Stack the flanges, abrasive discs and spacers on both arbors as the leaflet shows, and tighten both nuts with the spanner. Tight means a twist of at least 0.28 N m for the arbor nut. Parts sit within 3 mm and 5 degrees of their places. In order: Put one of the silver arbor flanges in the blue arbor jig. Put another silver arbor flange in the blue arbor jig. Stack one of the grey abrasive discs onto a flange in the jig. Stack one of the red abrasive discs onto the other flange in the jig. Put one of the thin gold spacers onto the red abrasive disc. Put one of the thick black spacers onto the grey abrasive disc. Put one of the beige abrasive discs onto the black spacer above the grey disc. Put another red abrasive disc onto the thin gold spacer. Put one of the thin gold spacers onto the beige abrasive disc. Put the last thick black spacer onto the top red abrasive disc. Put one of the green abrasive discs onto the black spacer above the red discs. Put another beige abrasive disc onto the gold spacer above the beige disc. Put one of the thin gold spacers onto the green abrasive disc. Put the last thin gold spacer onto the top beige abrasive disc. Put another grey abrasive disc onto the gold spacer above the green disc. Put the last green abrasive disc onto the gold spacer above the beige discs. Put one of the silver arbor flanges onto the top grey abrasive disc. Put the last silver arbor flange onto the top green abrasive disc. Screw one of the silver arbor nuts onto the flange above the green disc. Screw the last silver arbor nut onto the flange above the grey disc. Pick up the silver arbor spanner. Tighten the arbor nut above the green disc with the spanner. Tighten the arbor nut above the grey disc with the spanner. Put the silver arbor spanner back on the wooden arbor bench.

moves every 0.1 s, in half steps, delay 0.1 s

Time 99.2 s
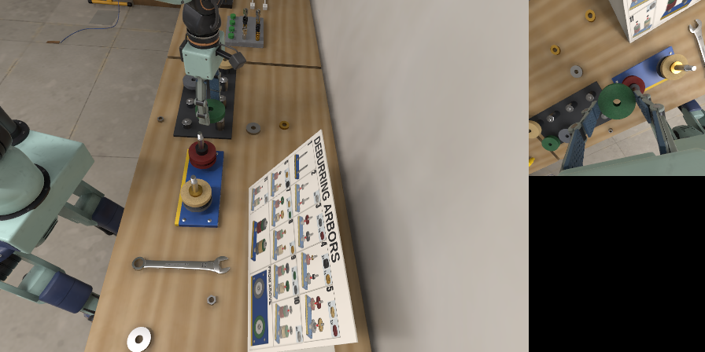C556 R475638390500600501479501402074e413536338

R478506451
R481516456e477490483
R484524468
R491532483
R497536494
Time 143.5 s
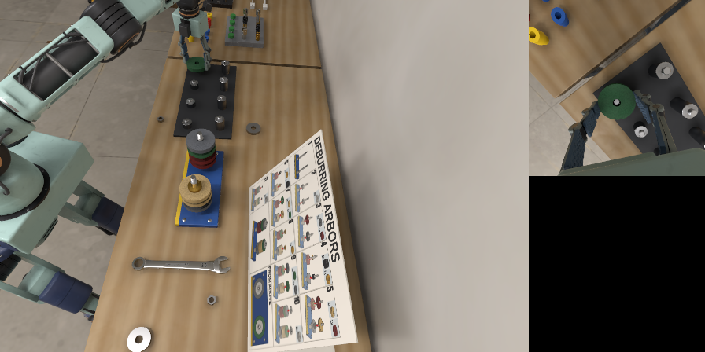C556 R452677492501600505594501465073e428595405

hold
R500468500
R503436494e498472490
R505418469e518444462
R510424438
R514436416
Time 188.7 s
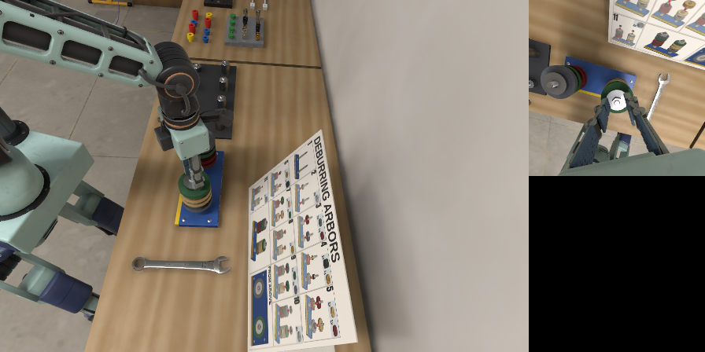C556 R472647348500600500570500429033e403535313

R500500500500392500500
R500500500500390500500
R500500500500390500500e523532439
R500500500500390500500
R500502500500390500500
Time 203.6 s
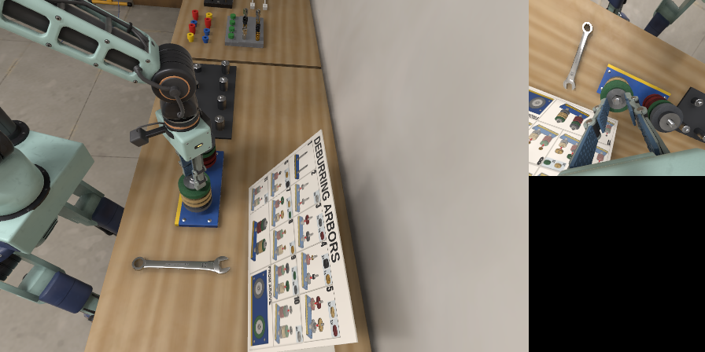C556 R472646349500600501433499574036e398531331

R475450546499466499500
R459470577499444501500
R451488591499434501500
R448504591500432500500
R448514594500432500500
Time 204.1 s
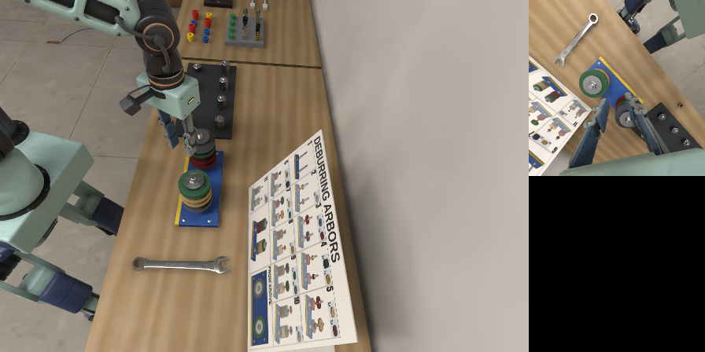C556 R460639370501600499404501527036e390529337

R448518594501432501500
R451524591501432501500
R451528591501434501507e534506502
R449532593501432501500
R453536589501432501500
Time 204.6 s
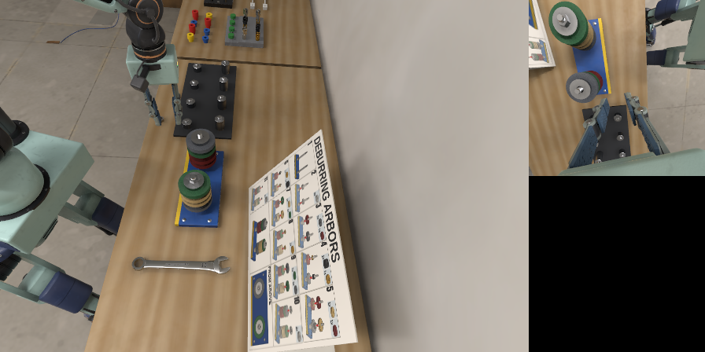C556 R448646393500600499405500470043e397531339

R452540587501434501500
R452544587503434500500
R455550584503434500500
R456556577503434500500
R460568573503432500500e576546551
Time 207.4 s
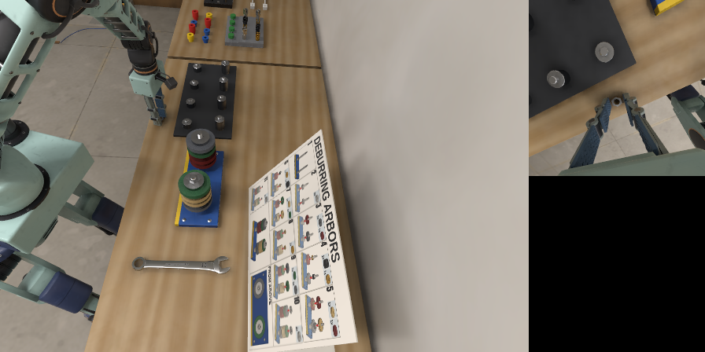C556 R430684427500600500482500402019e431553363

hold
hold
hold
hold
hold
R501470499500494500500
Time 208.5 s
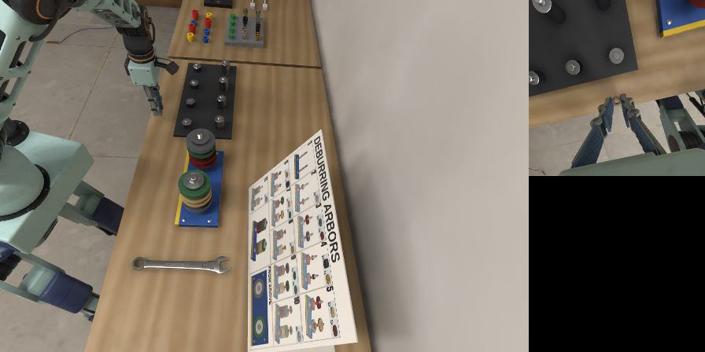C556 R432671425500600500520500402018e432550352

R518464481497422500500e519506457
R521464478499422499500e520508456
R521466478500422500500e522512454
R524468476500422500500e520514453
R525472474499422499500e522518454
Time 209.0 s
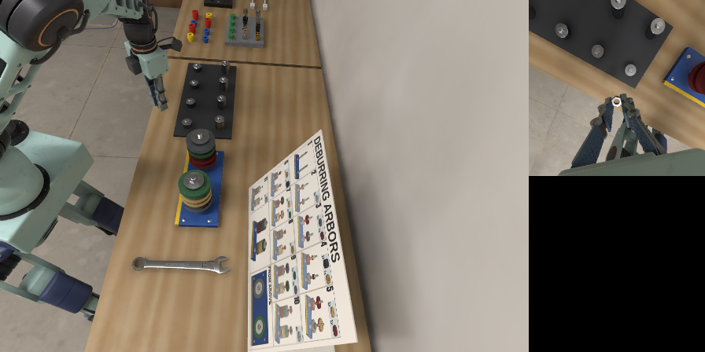C556 R437661420500600501581500441018e437552339

R524472473499420499500e523522456
R525472474497420500500e525524457
R526474473497422500500e523526459
R526476473500422500500e522528457
R528478471500422500500e522530457
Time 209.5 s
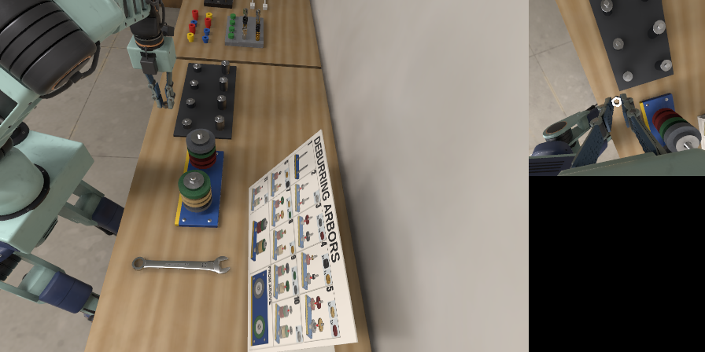C556 R444653412500600500599500512018e443559326

R529478470499422499500e522534460
R529480470499422499500
R528480471499422499500
R528480471499422499500e518536467
R529482470500420500500
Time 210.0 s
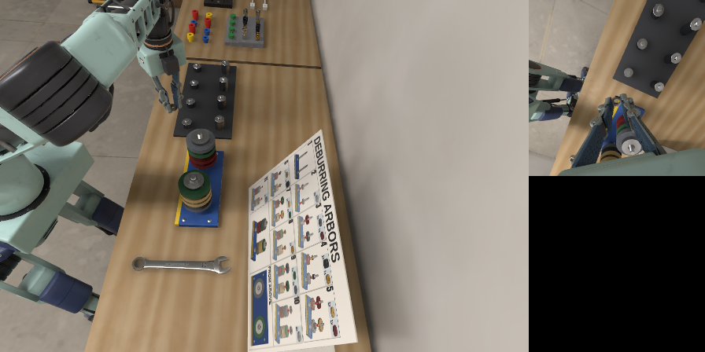C556 R451647404500600500565500576018e448568315

R531484468500420500500
R529484467499422499500e514536471
R529484467499422499500e514538474
R531486468499422499500e512536476
R531488468499420499500e511536477
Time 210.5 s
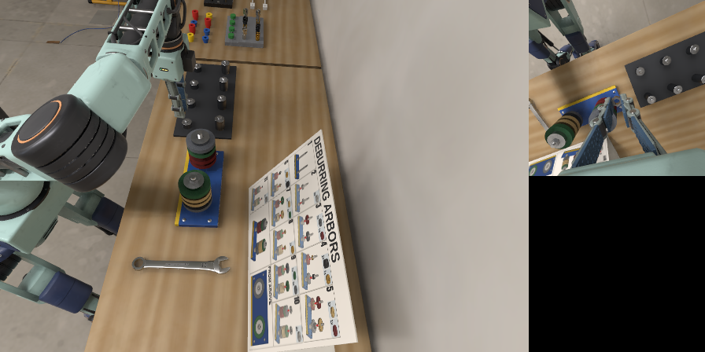C556 R460642395500600501496499600018e451579307

R531490468499420499500e508536477
R531490468500422500500e507536479
R532492467500422500500e507536479
R531496466499424499500e507534481
R526504473499438499500
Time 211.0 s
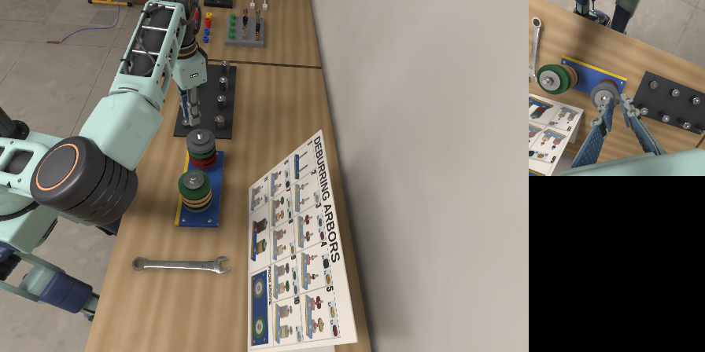C556 R468640386500600501429499570018e453589300

R519512480499456499500
R511510488500476500500
R503502497500492500500
hold
hold
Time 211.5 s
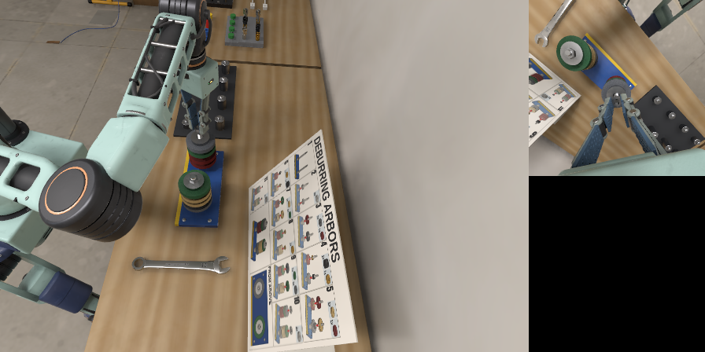C556 R471641382500600500412500547018e454592298

hold
hold
hold
R501508499
R503516497
R501518499
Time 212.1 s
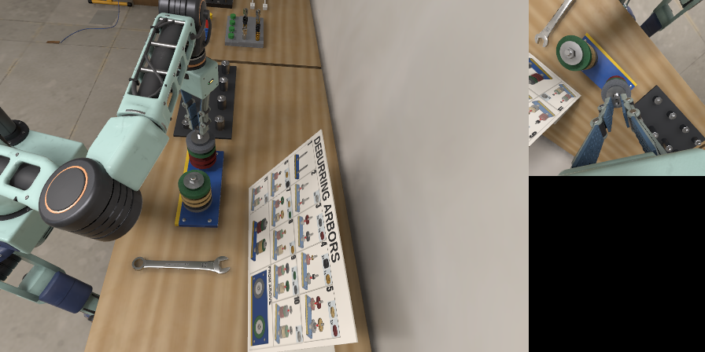C556 R472643382500600500412500548018e454593298

R500516500
R500516500
R500516500e503514497
hold
hold
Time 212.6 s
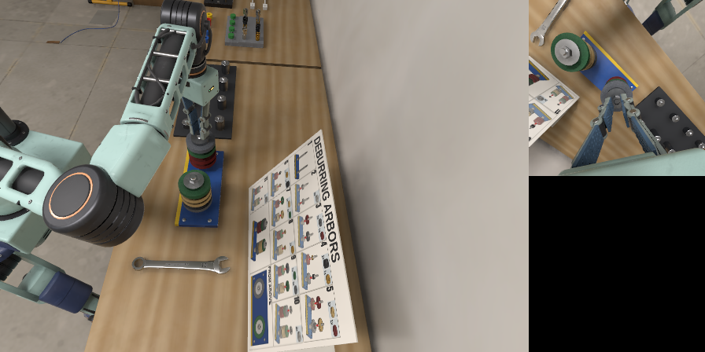C556 R472646382500600500412500548018e454595298

R501504499500546500500
R501504499500592500500e489472495
R501504499500608500500
R501504499500610500500e486466497
R501504499500612500500
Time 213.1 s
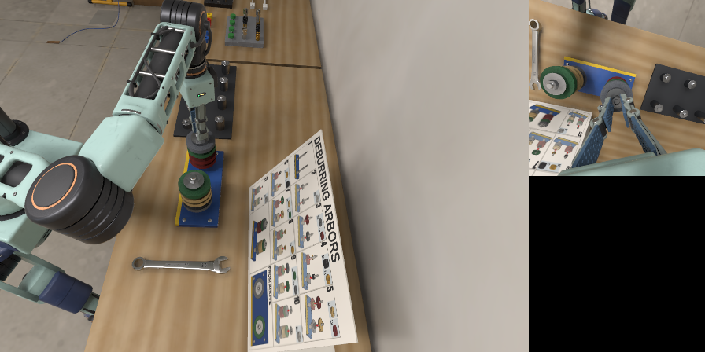C556 R472646382500600500467500595018e451588297

R501504499500614500500e482460499
R500504500500612500500
R500504500501612501500e480458503
R500504500501612501500
R500504500501612501500e476456507
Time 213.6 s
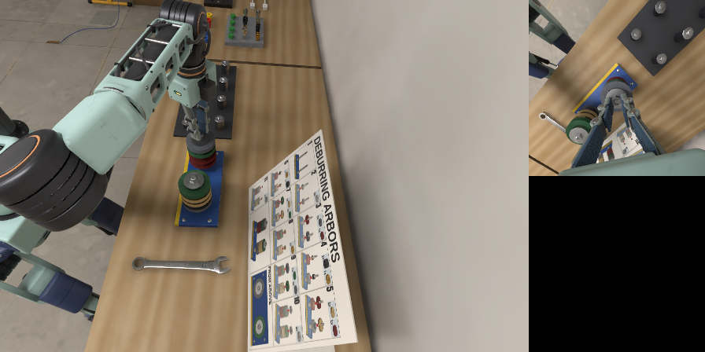C556 R471646382500600500566500575018e445576297

R500504500499612501500
R500504500499612501500e475454515
R500502500500612500500
R501502501501612501500e472454517
R501502501501612501500
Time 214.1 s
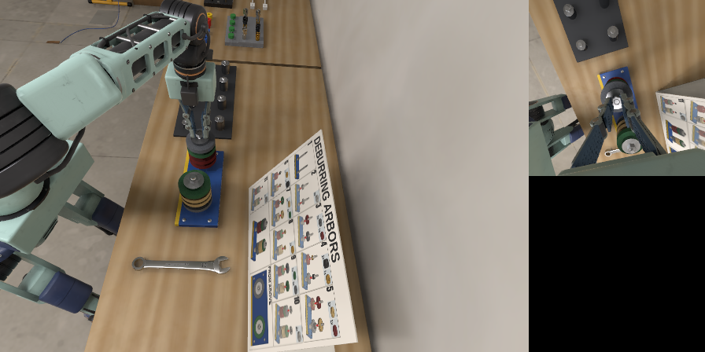C556 R471646382500600500598500480018e438563301

R501502501500610500500e468454525
R501502501500612500500
R501502501500612500500e467456532
R501502501500610500500
R503502503500610500500
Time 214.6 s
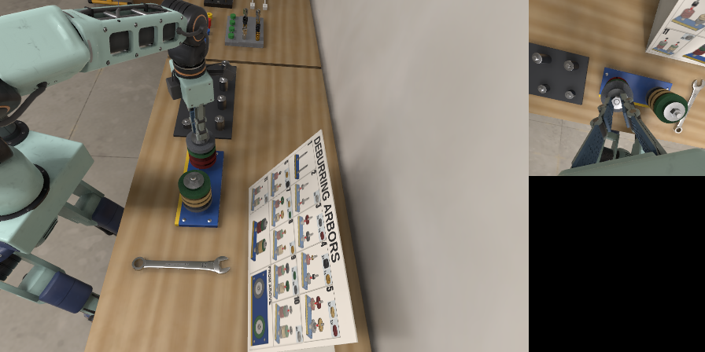C556 R471647382500600500531500405018e429550309

R503502503500610500500e468464539
R503502503500610500500
R504502501500610500500e468470539
R504502501500610500500
R504502501500610500500e472476537
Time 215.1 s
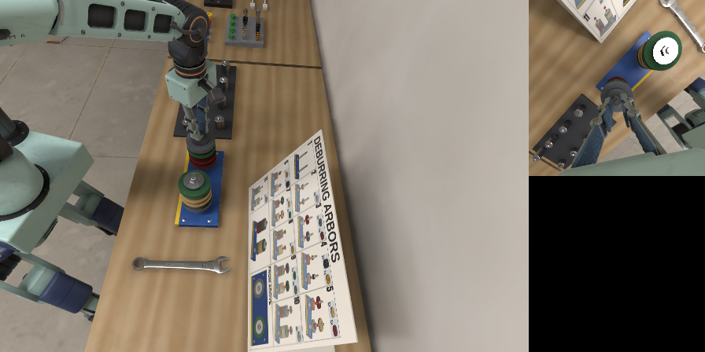C556 R471647382499600500434500425018e420541320

R504502501500612500500
R504502501500610500500e477482533
R504502501499610499500
R503502500499610499500e481488529
R503502500500602500500
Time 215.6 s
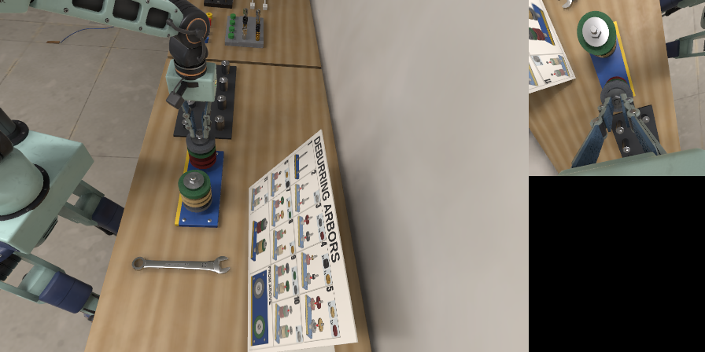C556 R471647382499600500402499521018e414537329

R503502500500564500500
hold
hold
hold
R503502500499500499515
hold
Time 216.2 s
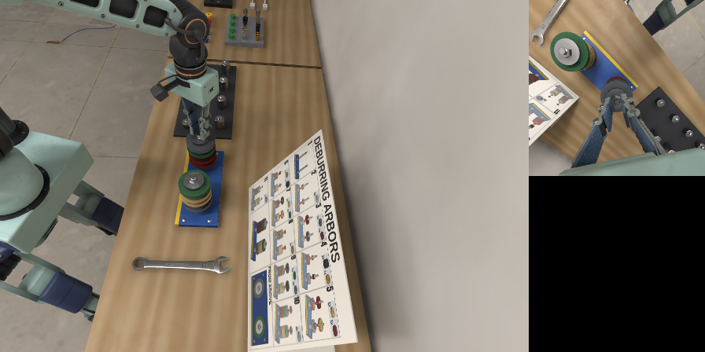C556 R471647382499600500412499548018e413536331

hold
R500500500500498500500
hold
hold
R500500500500474500500
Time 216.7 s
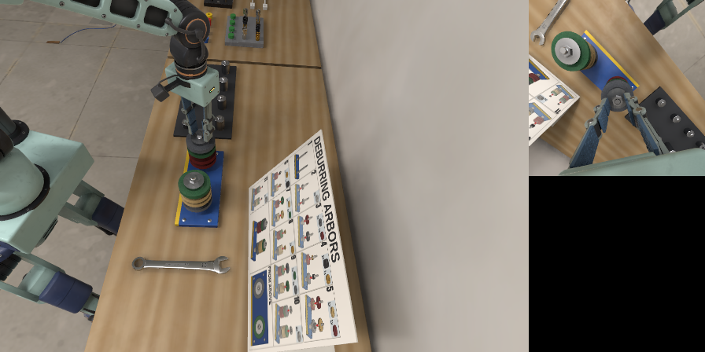C556 R472647382500600500412500547033e413536331

R500500500500430500500e512506481
R500500500500400500500
R500500500500390500500e519514469
R499500501500390500500
R500500500500390500500e525518466
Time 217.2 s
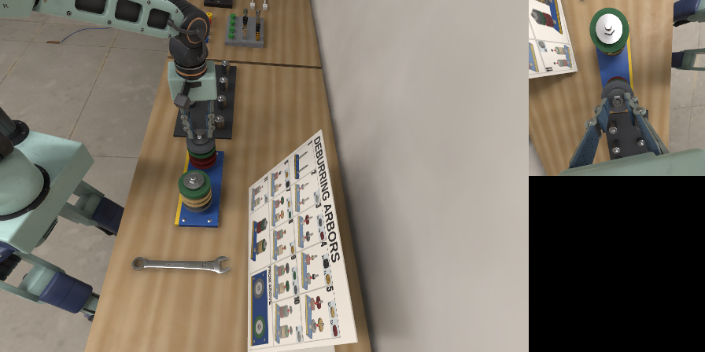C556 R472647382500600500407500463033e417539325

R500500500500392500500
R501502499500392500500e530524463
R500500500500390500500
R500500500500388500500e535532458
R500500500499390499500
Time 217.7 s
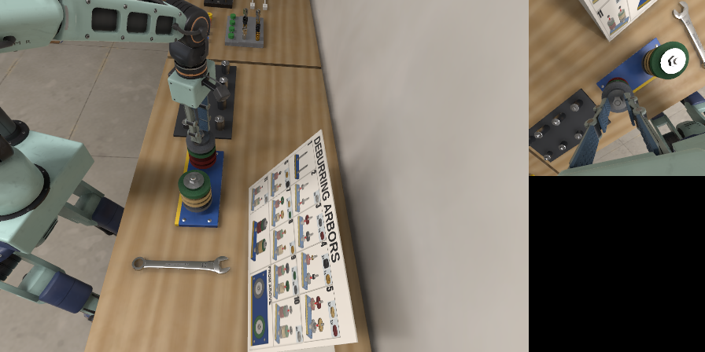C556 R472647382500600500485500401033e425546314

R500502500500390500500e538540461
R499502501500390500500
R500500500500390500500e538546467
R500500500499390499500
R500502500500390500500e536550474
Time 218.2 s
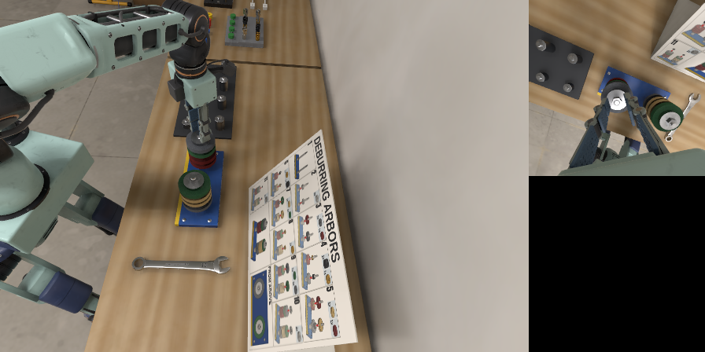C556 R472647382500600500578500438033e434557305

R500502500500390500500
R500500500500390500500e534550480
R499500501499390499500
R500502500499392499500e529548487
R500500500499390499500
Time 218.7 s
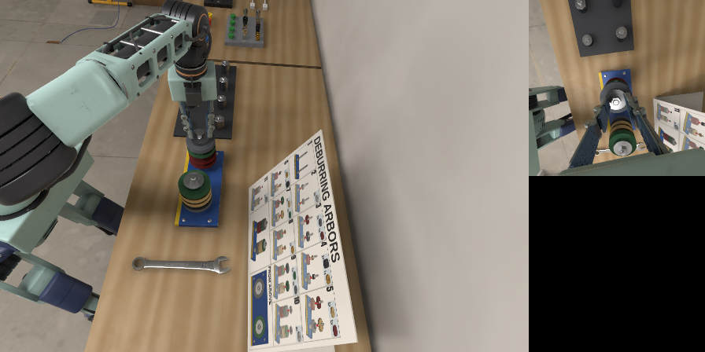C556 R472647382500600500593500537033e443570299

R500500500500390500500e525548491
R499500501500390500500
R500502500500390500500e524548495
R500500500499390499500
R500500500499390499500e520542500
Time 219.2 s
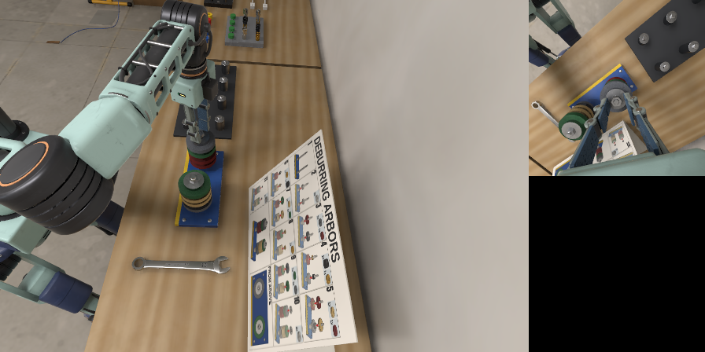C556 R472646382500600500505500600033e449583297

R499500501500390500500
R500502500500390500500e518544501
R500500500500390500500
R499500501500390500500e514536505
R500500500500414500500
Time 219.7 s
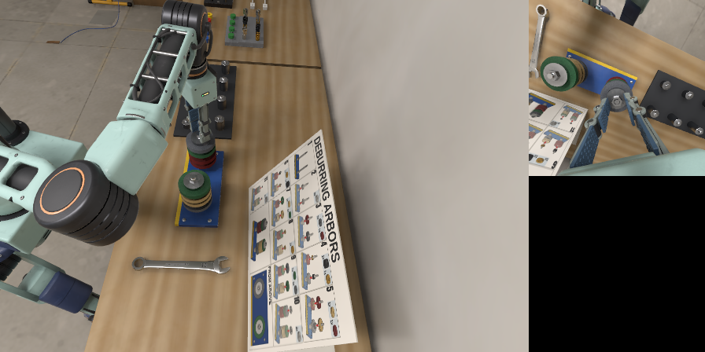C556 R472646382500600500422500563033e453594297

R500502500500458500500
hold
hold
hold
R500500500500500500476
hold
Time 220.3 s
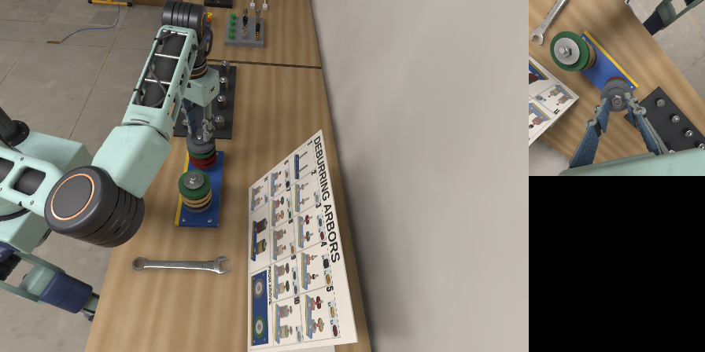C556 R472647382500600500412500547032e454595298

hold
hold
hold
hold
R500500500500526500500
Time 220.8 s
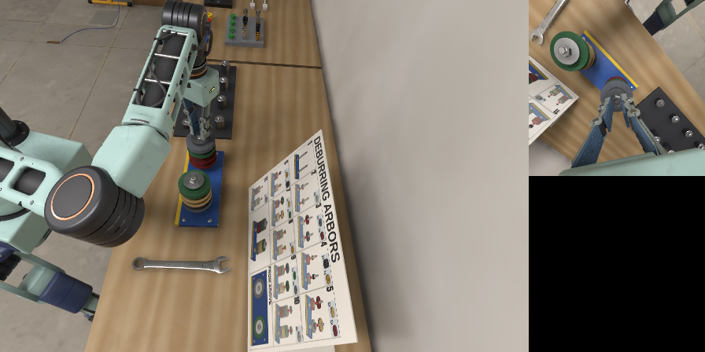C556 R472647382500600500412499547018e454595298

R501500499500570500500e493482496
R500500500500600500500
R500500500500610500500e486462497
R500500500500610500500
R500500500499612501500e484460502
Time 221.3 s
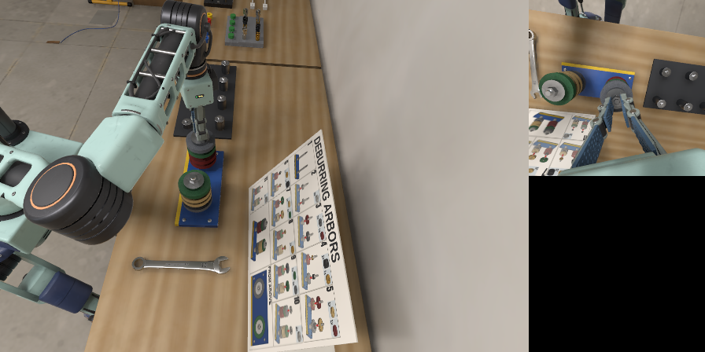C556 R472647382500600500479500598018e451587297

R500500500499610501500
R500498500500610500500e482460505
R500498503500608500500
R500498503500610500500e479456507
R500498503500610500500
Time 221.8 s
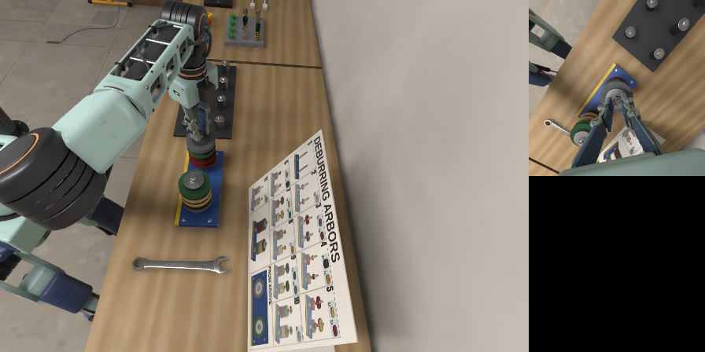C556 R472647382500600500574500567018e445575298

R500498503500610500500e475454512
R501498504500612500500
R503498503501610501500
R503498503500610500500e472452520
R503498503500610500500
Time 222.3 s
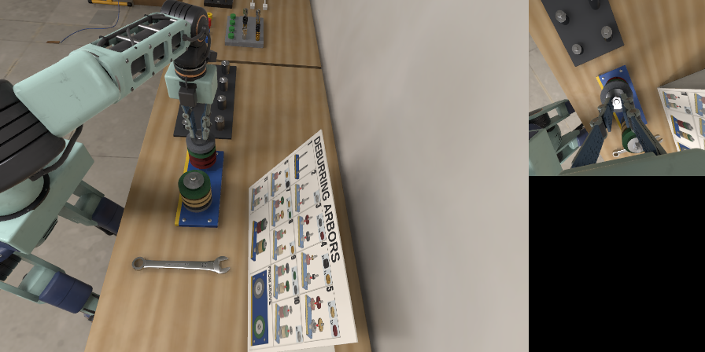C556 R471647382500600500595500469018e438562302

R504498504500610500500e469454526
R504498504500610500500
R506498503501608499500e465456530
R506498503501610499500
R506498503501610499500e465460536
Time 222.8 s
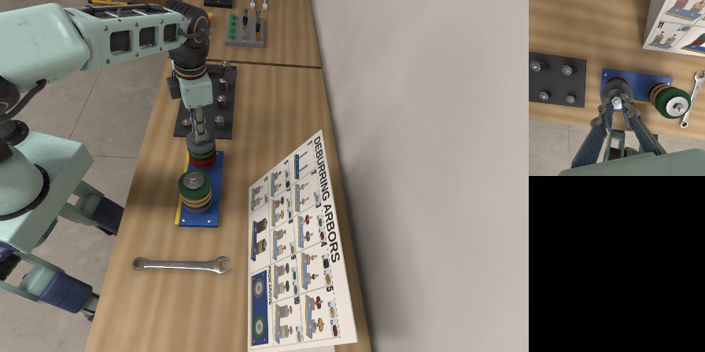C556 R471647382499600500521500402018e429550310

R506498503499610499500
R507498501499610499500e465466539
R506498500500612497500
R506498500500610497500e467472537
R506498500499610499500
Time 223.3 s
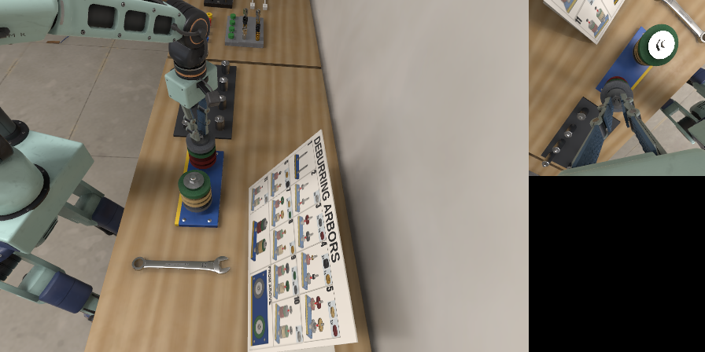C556 R471647382499600500426500433018e420541321

R506498500499610499500
R506498500499610499500e475482534
R504498499499610499500
R504498499500610500500
R504496499500584500500
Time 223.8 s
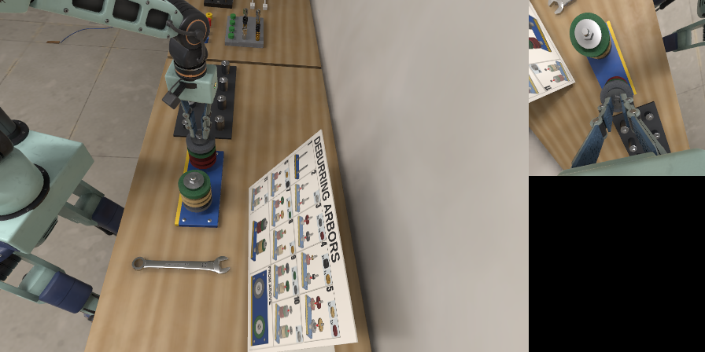C556 R471647382499600501405499531018e414536330

R504496499499540499500e494498506
hold
hold
hold
R503496500500498500515
hold
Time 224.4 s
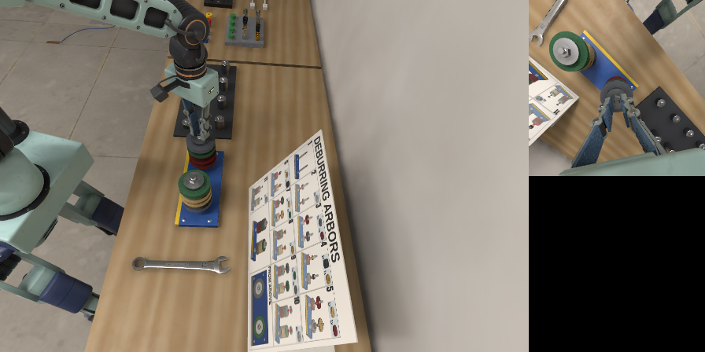C556 R471647382500600500412499548018e413536331

hold
hold
hold
hold
R499502499499474499500
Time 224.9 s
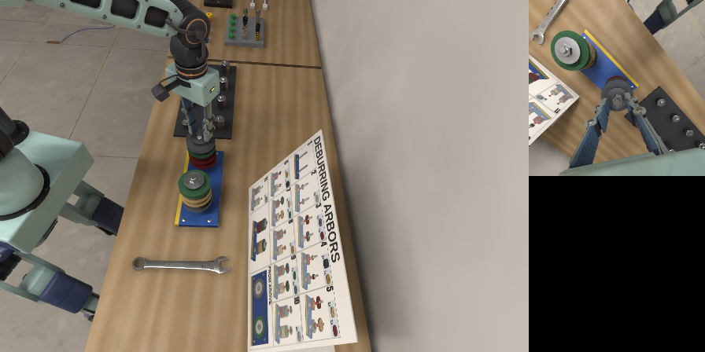C556 R472647382500600500412500547033e413536331

R499502499499430499500
R500500500500402500500e518510476
R501500499500390500500
R501500499500390500500e523516467
R499500501500390500500
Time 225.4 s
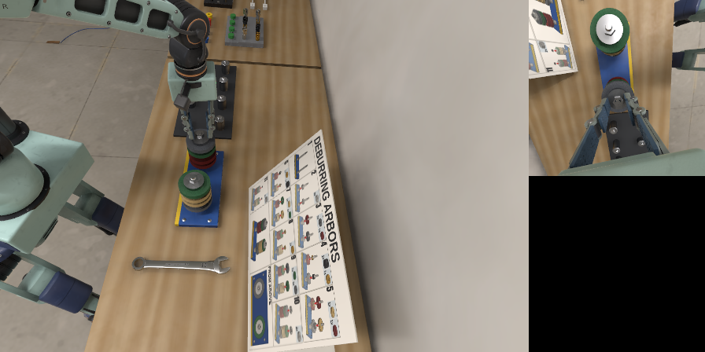C556 R472647382500600500407500463033e417539324

R501500501500390500500e529522464
R500500500500390500500e533528460
R500500500500390500500
R500500500499392499500e533532463
R500500500499390499500
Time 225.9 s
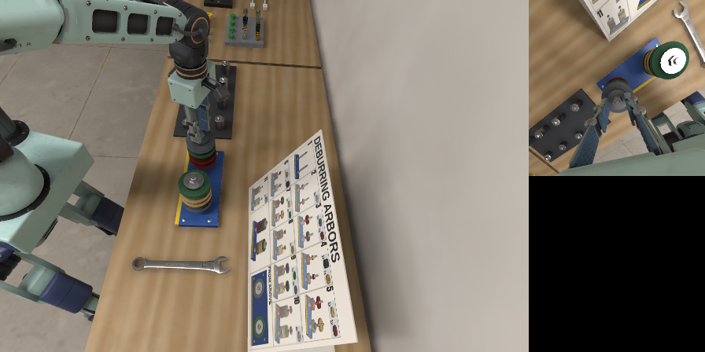C556 R472647382500600500485500401033e425546314

R500502500500390500500e538540464
R500502500500390500500
R500502500500392500500e538546467
R499500501500390500500
R500500500499390499500e535548475
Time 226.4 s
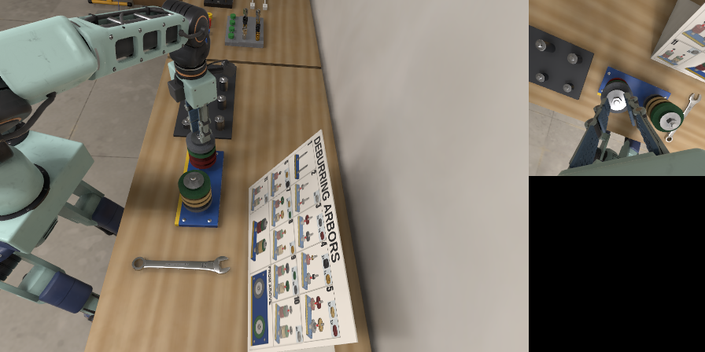C556 R472647382500600501578501438033e435558304

R500500500499390499500
R500502500500392500500e532550481
R500502500500390500500
R500502500499390499500e529548487
R500500500499390499500
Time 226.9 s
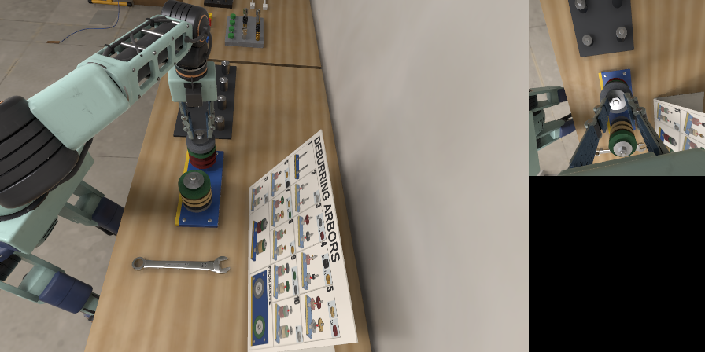C556 R472647382500600500593500536033e443571299

R500500500499390499500e527548492
R500500500500388500500
R499502501500390500500e523546497
R499502501499390499500
R500500500499390499500e520542500
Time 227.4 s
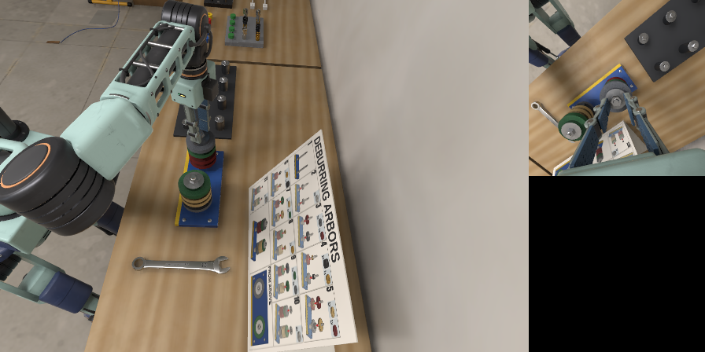C556 R472647382500600500514500599033e449583297

R500500500500390500500
R500502500500390500500e517542500
R500502500500390500500
R499500501500390500500e516538507
R500500500499414499500
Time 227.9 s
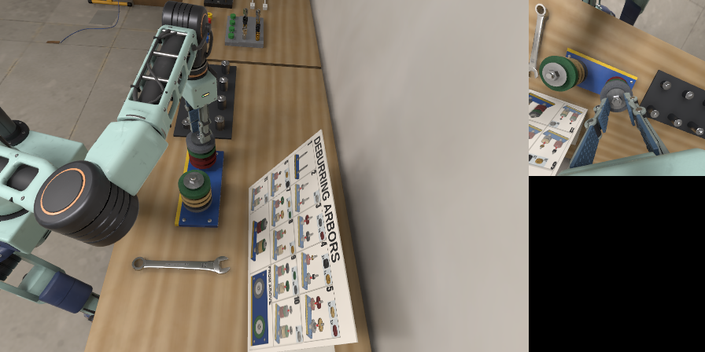C556 R472647382500600500422499563033e454594297

R500500500499458499500
R500500500500490500500
hold
hold
R500500500500502500476
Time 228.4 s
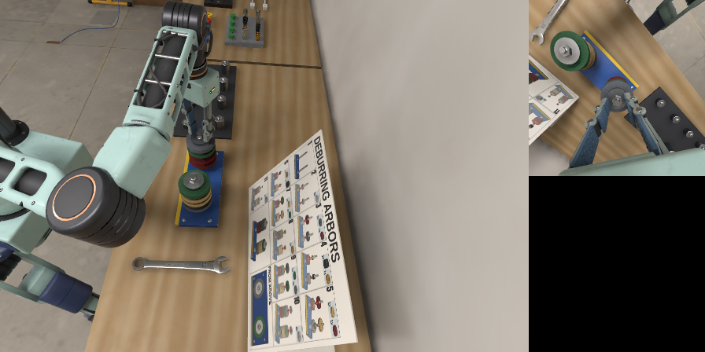C556 R472647382500600500412500547033e454596298

hold
R500500500500500500500
hold
hold
hold
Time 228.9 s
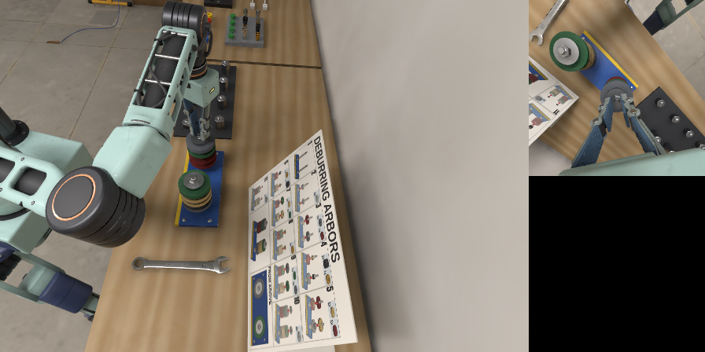C556 R472647382500600500412500547018e454596298

R500500500500524500500
R500500500500570500500e493482496
R500500500500600500500
R500500500500608500500e486464497
R500500500500612500500
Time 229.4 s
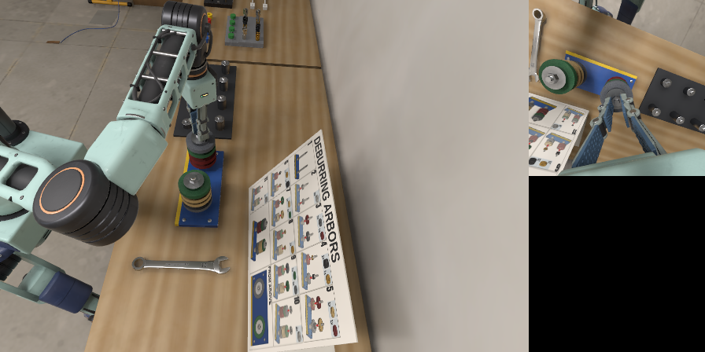C556 R472647382500600500459500591018e452590297

R500498500500612500500e483460500
R500498500500612500500
R501498501500610500500e483458503
R500498503500610500500
R500498503501610501500e479456507
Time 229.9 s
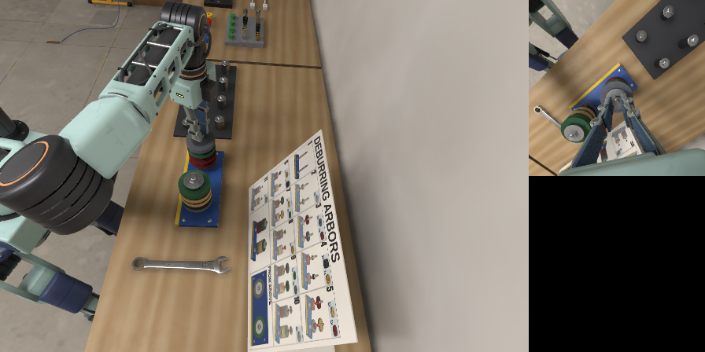C556 R472647382500600500559500581018e447578297

R500498503501610501500
R500498503500610500500e476456513
R501498504500610500500
R503498503501610501500
R503498503501610501500e471452519
